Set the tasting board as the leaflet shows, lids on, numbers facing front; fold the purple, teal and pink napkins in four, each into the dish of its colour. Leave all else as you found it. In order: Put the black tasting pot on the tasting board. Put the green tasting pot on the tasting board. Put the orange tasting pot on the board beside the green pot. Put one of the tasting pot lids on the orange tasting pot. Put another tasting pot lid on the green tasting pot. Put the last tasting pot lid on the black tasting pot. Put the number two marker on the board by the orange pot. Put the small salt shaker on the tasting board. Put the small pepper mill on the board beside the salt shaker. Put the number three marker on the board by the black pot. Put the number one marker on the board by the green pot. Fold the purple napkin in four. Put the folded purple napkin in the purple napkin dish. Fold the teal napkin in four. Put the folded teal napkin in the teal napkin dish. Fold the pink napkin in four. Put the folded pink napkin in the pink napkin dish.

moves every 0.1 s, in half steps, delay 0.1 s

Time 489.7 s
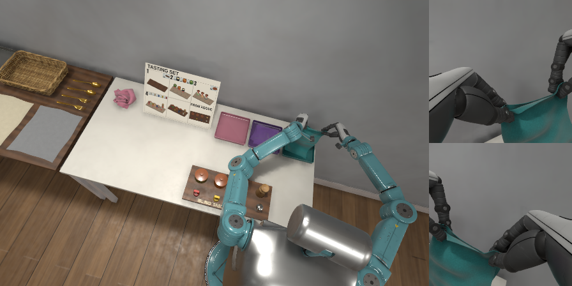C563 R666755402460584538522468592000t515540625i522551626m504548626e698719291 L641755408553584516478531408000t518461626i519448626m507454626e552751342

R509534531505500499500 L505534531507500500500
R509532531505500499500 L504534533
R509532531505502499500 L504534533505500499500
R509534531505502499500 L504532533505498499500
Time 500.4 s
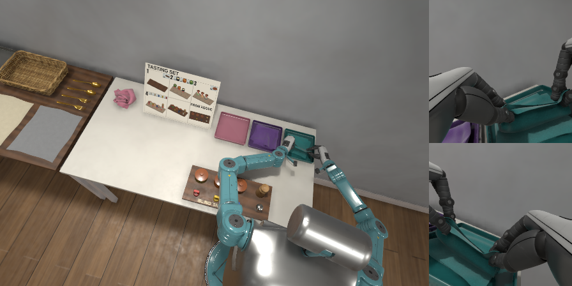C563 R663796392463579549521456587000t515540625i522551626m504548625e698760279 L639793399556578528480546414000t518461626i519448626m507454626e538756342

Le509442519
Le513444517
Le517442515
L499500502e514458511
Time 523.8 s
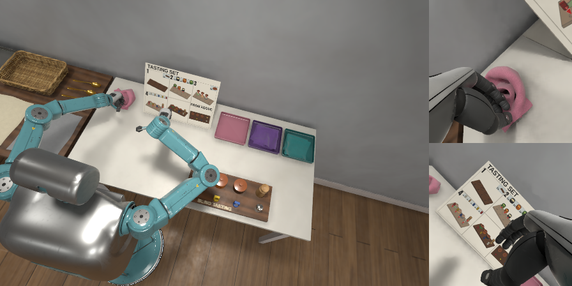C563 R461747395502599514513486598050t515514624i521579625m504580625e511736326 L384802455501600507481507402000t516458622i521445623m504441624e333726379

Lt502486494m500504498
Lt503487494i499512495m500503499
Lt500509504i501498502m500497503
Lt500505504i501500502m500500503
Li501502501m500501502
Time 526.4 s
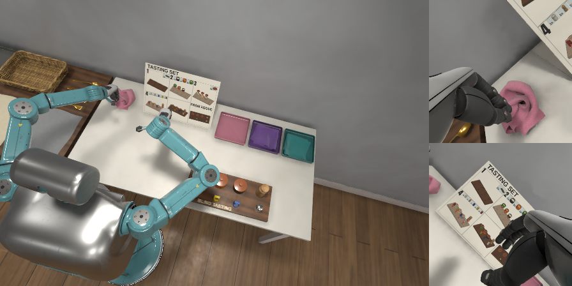C563 R461747395502599514513486598050t515514624i521579625m504580625e511736326 L384782451501600507481508402000t514458625i521449626m504450625e326713377

Lt503481493i499512495m500506497
Lt504476489i498516493m500507496
Lt504476489
Lt503484493i497511495m501505498
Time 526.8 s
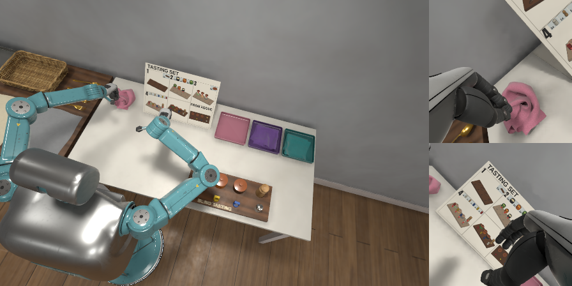C563 R461747395502599514513486598050t515514624i521579625m504580625e511735326 L384780451501600507481507402000t514455624i523450625m504451625e326712377

Li495507497
Lm501505498
Li497508496
Lt504490496i499508496m500505497
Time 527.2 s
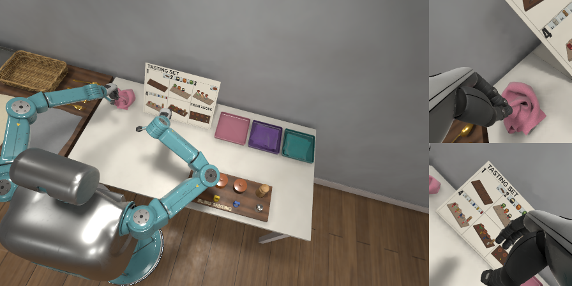C563 R461747395502599514513486598050t515514624i521579625m504580625e511735326 L384780451501600507481507402000t513451622i521452625m504450625e326712377

Lt504490496
Lt504487495i499509496m501506497
Lt505486493i499511495m501507496
Lt504486494i499510495
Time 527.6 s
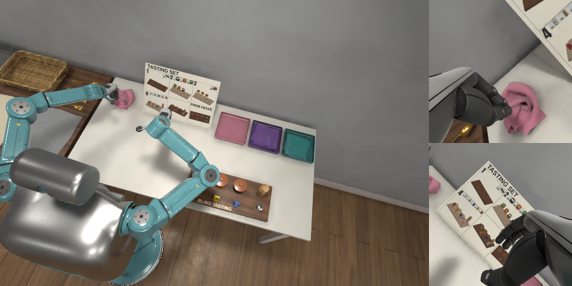C563 R461747395502599514513486598050t515514624i521579625m504580625e511735326 L384780451501600507481507402000t513450622i521452624m504449625e326712377

Lt504489495i498509496m501507497
Lt503487494m501507497
Li496508496
Lt503489495m501507497
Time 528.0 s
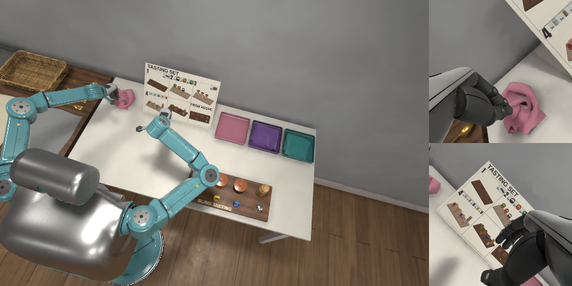C563 R461747395502599514513486598050t515514624i521579625m504580625e511735326 L384780451501600507481507402000t513449622i522453624m504449625e326712377

Li499509496
hold
hold
Lt503489495i498507496m500507496
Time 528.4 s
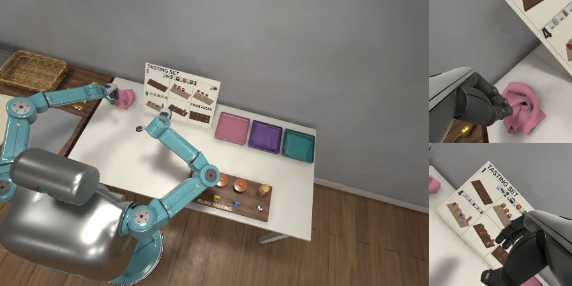C563 R461747395502599514513486598050t515514624i521579625m504580625e511735326 L384780451501600507481507402000t514450622i523454624m505449626e326712377

Lt503490496i497507497
Lt503489495
Lt504488494i497508496
Lt504491496i498507497m501506497
Lt504491496
Lt505487495i500509496m501508497
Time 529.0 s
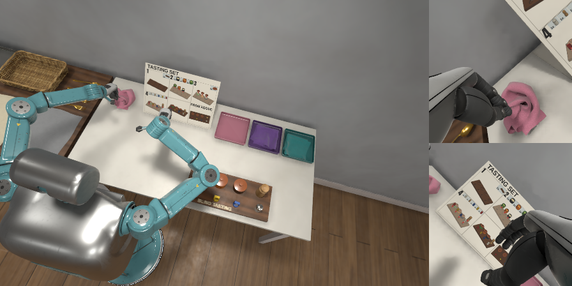C563 R461747395502599514513486598050t515514624i521579625m504580625e511735326 L384780451501600507481507402000t512450622i520453624m503449626e326712377

Lt505489495i499508496m501507496
Lt504491496i499507497m501506497
Lt503494497i498504498m501505497
Lt504489495i499508496m501507496
hold
Lt504486494i498510495m501508496
Lt504485493m501509496
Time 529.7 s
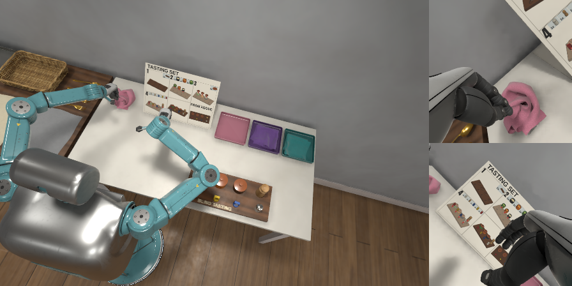C563 R461747395502599514513486598050t515514624i521579625m504580625e511735326 L384780451501600507481507402000t513449622i522454624m504449625e326712377

hold
Lt505487494i500509496m501508496
Lt505488495i500508496
Lt505489495m501508496
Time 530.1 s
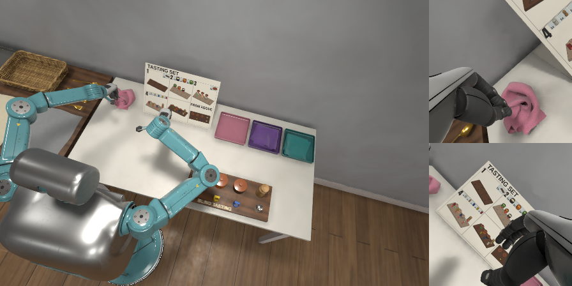C563 R461747395502599514513486598050t515514624i521579625m504580625e511735326 L384780451501600507481507402000t513449622i521454624m504448626e326712377

hold
Lt505487494i499509496
Lm501509496
hold
Lt505489495i500508496m502508496
Lt505491496i500506497m502507496
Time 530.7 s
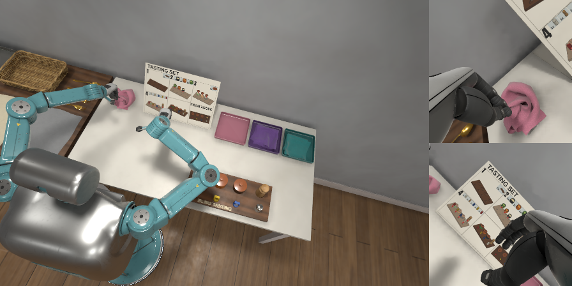C563 R461747395502599514513486598050t515514624i521579625m504580625e511735326 L384780451501600507481507402000t511449622i520454624m503448626e326712377

Lt505490496i500507497
Lt505486494i500509496m501509496
Lt506485493i499510495m501510495
Lt505488495i498508496m501509496
Lt503492496i496504498m501507496
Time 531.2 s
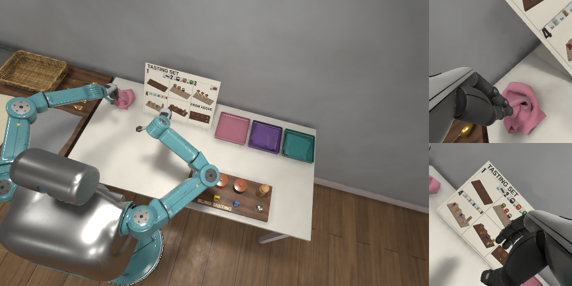C563 R461747395502599514513486598050t515514624i521579625m504580625e511735326 L384780451501600507481507402000t514448622i524456623m504448626e326712377

hold
Lt504490496i499507497
Lt505487494i499509496m501509496
Lt505486494
Lt505489495i499507496m501508496
Lt505491496i500506497m502508496
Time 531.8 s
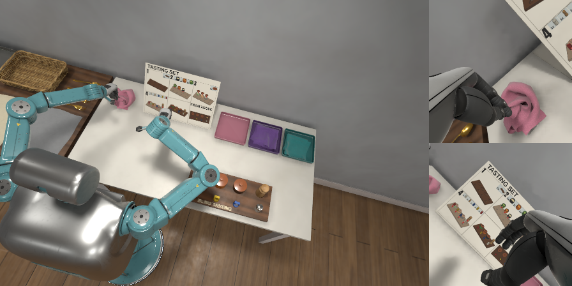C563 R461747395502599514513486598050t515514624i521579625m504580625e511735326 L384780451501600507481507402000t511449621i520455623m503448626e326712377

hold
Lt505487494i500508496m502509495
Lt505486494i499509496
Lt505486493m501510495
hold
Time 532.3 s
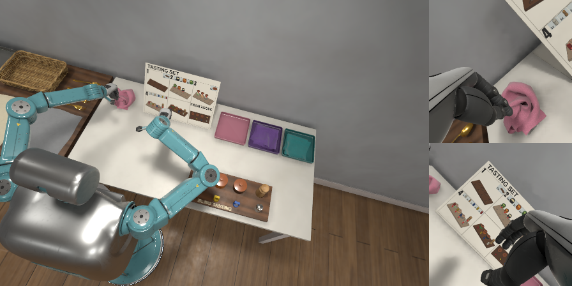C563 R461747395502599514513486598050t515514624i521579625m504580625e511735326 L384780451501600507481507402000t513448621i522455623m504448626e326712377

Lt505488495i499508496m500509496
Li500508496
hold
Lt506490495i500507497
Lt505492496i499505497m502508496
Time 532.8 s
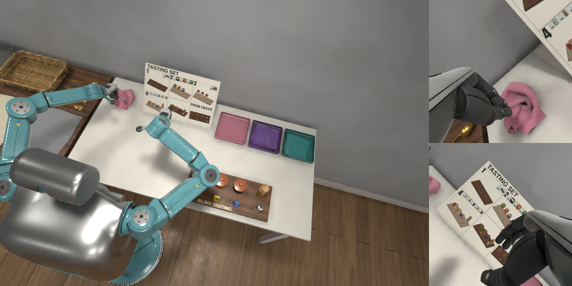C563 R461747395502599514513486598050t515514624i521579625m504580625e511735326 L384780451501600507481507402000t512448622i521455623m503448626e326712377

Li499505498
Lt505488495i499508496m502509496
Lt505484493i499510495m501510495
Lt505486494i499508496
Lt505488495i499507497m500509496
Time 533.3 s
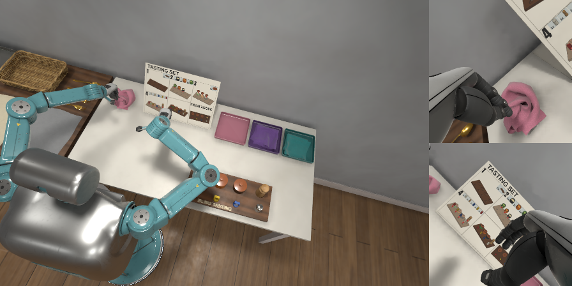C563 R461747395502599514513486598050t515514624i521579625m504580625e511735326 L384780451501600507481507402000t512449622i520455623m504447626e326712377

Lt505490496i499506497
Lt504492497i498504498m501508497
Lt504495498i499503498m501506497
hold
L500506500t504498499i500501500m501505497
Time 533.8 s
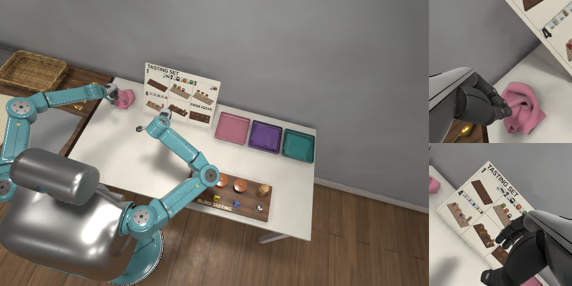C563 R461747395502599514513486598050t515514624i521579625m504580625e511735326 L384780451501600507481507402000t512449622i520455623m503447627e326712377

L498516503503500499500t504504501i500497501m501503498
L496532507505500499500t503515503i501488502m500495499
L492544509508500498500t503510503i501491502m501500499
L493550512511500497500t503515503i501489502m500495499
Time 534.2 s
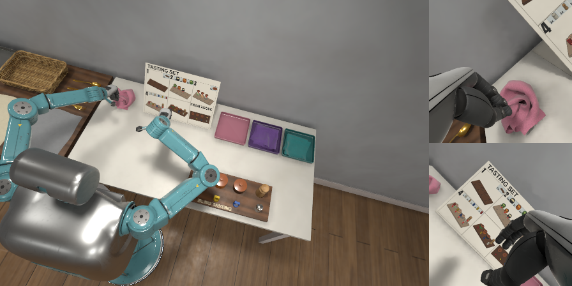C563 R461747395502599514513486598050t515514624i521579625m504580625e511735326 L383783452502600509481509402000t512450621i521454623m503446626e326714377

L494550510511500497500t503513504i500491503m501499500
L495546509508500498500t503518504i501487503m500493500e503526502
L496538507505500499500t504521504i501485503m500490500
L497530505t503527504i501480503m500485500
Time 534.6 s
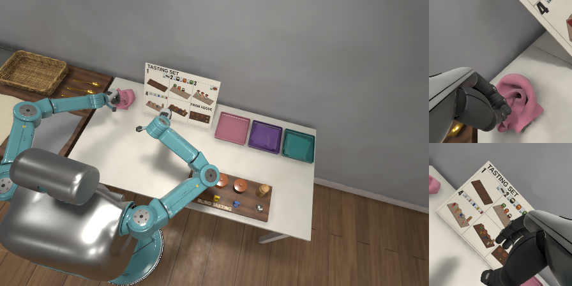C563 R461747395502599514513486598050t515514624i521579625m504580625e511736326 L382794454503599516481516403000t511457622i521448624m504441625e325721378

L498528503t502517501i500483501
L499526502
L500526500
L502522501
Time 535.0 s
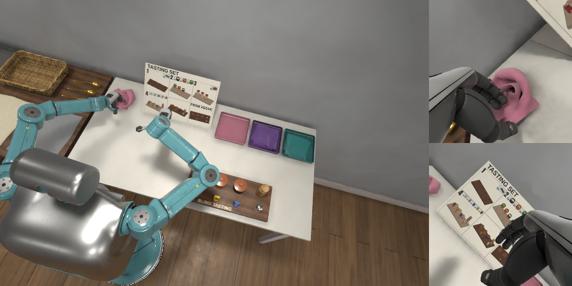C563 R461747395502599514513486598050t515514624i521579625m504580625e511736326 L382800455503599517481517403035t515478624i522429626m504428626e327725378

L502518501
L500512500
hold
Lm501499500
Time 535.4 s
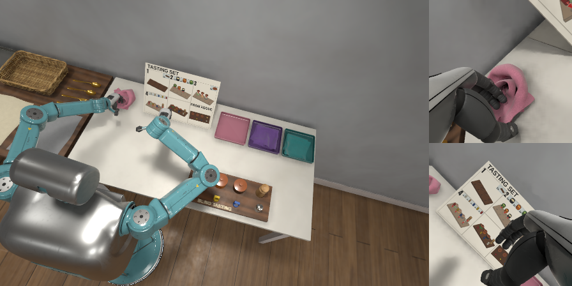C563 R461747395502599514513486598050t515514624i521579625m504580625e511736326 L382803455504599517481517403037t515479624i522427626m504427625e328727378

Lt500501500
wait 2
L499504502t500499500i500502500m500501500
L501506503t500494499i499505499m500502499
L501506503t501485498i499510498m500505499
L501506503t501484497i499510498m500505499
L500504504t502480495i500513497m500507499
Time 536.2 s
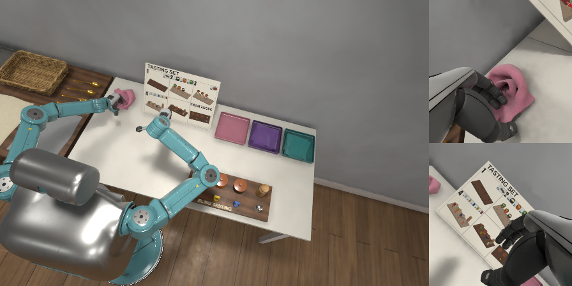C563 R461747395502599514513486598050t515514624i521579625m504580625e511736326 L382803455503599517481517403029t515474624i521432625m505429625e328728378

L501502503t502481493i500513496m500509498
L501502503i500511497m500508498
Lt501490497i500508498m500507499
L501504503i499509497m500505499
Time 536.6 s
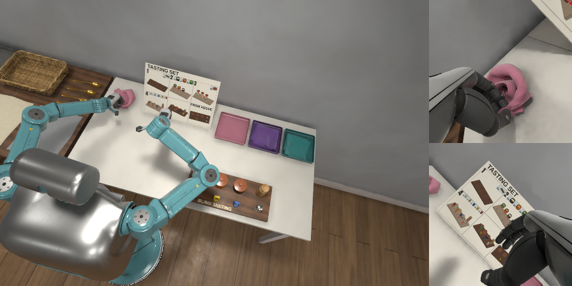C563 R461747395502599514513486598050t515514624i521579625m504580625e511736326 L382804456503599517481517403002t517457619i521442623m505438623e329728378

Lt501489496i499510497m500505499
Lt501487495i499512496m500505499
L498502503t501487495
L500504504t501486494i500513495m500504499
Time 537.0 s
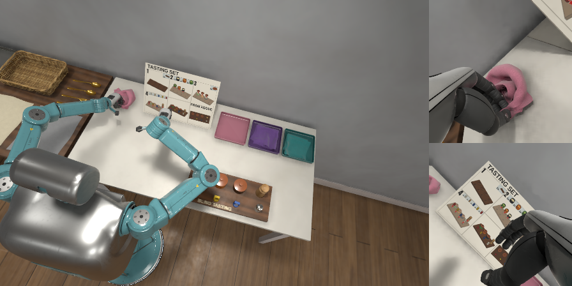C563 R461747395502599514513486598050t515514624i521579625m504580625e511736326 L382804456504599517481517403000t517457620i520443624m505442622e329729378

Lm500504499
Lt501485494i500514495
hold
Lm500504499
L500502500500500500500t501484493i498514494
Lt501483493i498515494m500505499
L500504500
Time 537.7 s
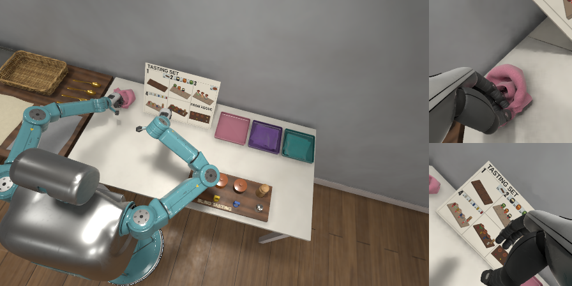C563 R461747395502599514513486598050t515514624i521579625m504580625e511736326 L382804457504598517481517403000t517457621i521443624m504445623e329729378

hold
Lt501482492i499516494
Lm500505498
hold
Li499516493
L500500500
L498490499
L499478497
L501464498i498516493e493470500
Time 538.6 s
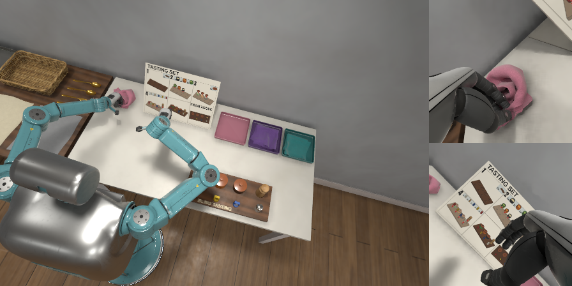C563 R461747395502599514513486598050t515514624i521579625m504580625e511736326 L382803457503598517481517403000t517458622i522444625m504446623e329728378

L501454498e491464499
L499452497500502500500e488466497
L499446490500504500500e480462495
L498438480497508501500
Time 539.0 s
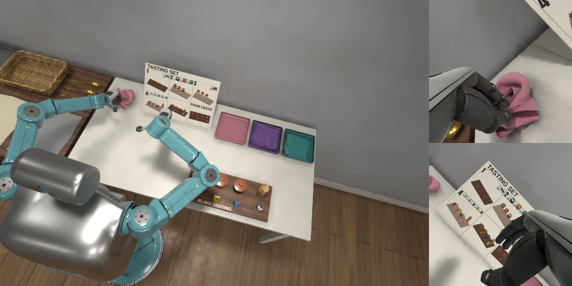C563 R462747395502599514513486598050t515514624i521579625m504580625e511736326 L382795456504598517481517403000t517458622i521444625m504447623e327722378

L498428476497512501500
L497418473497514501500
L498414468496516502500e466446482
L500416465495518504500e472446481
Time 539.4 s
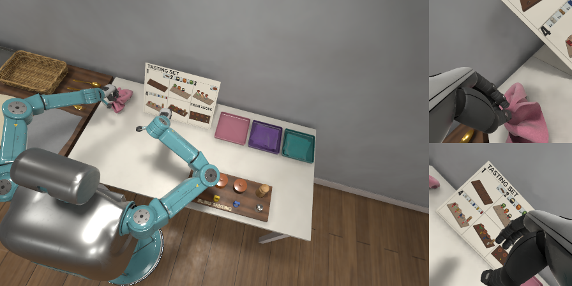C563 R461747395502599514513486598050t515514624i521579625m504580625e511736326 L382780452504599516473517405000t517458622i521444625m504447623e320712376

Re501498498 L504416463496522507500e474448478
L507414457499526509500e478448478
L510416452502528513500
L513420450501530514500
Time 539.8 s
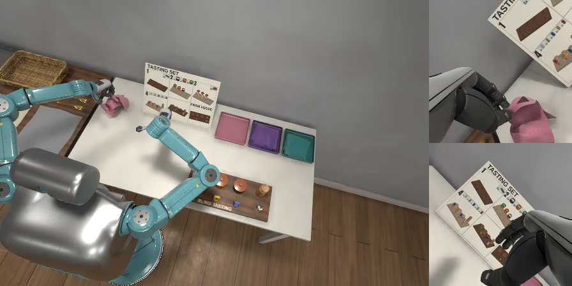C563 R461747395502599514513486598050t515514624i521579625m504580625e511735326 L382764445503599514460514409000t516458622i521444625m504447623e314701371

L513424450501532517500
L513426450501532517500
L513428450501532517500
L512428452501530517500
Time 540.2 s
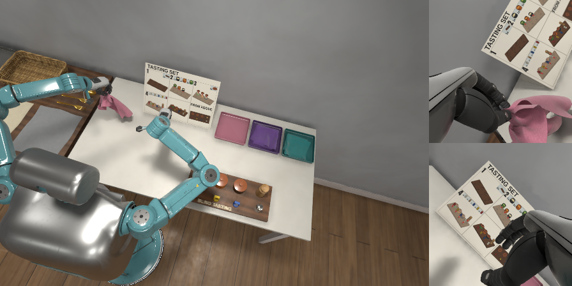C563 R461747395502599514513486598050t515514624i521579625m504580625e511735326 L384747434495599516440510421000t516457622i521444625m504447623e311693367

L512434456503528515500e503468483
L512444460502524513500e505470484
L508458470501518510500
L504472481499512506500
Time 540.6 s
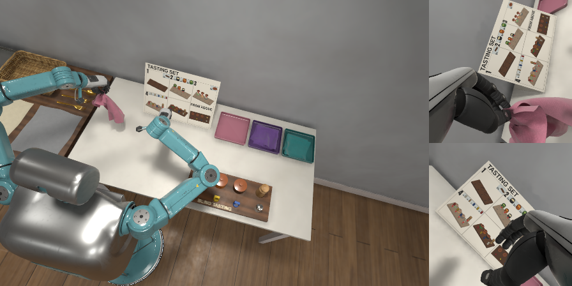C563 R462747395502599514513486598050t515514624i521579625m504580625e511735326 L387731423487597520422503437000t516457622i521444625m504447623e311687363

L503484490498506503500
L502494497499502502500t502481492
hold
hold
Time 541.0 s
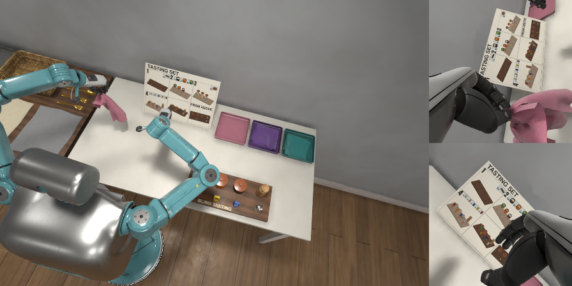C563 R461747395502599514513486598050t515514624i521579625m504580625e511735326 L388727421485597521419500442000t516457622i521444625m504447623e312685363

Li498517493m500505498
Lt502481491
hold
hold
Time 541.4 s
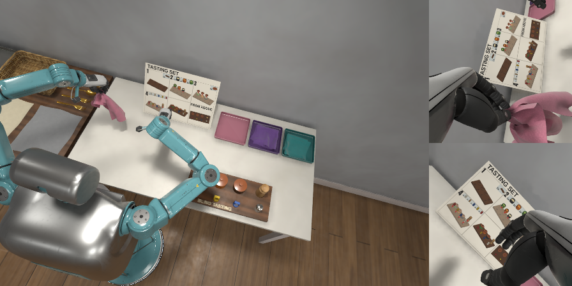C563 R461747395502599514513486598050t515514624i521579625m504580625e511735326 L388727421485597521419500441000t515457622i520443625m504447623e312685363

Li501518492
hold
hold
Li497517493
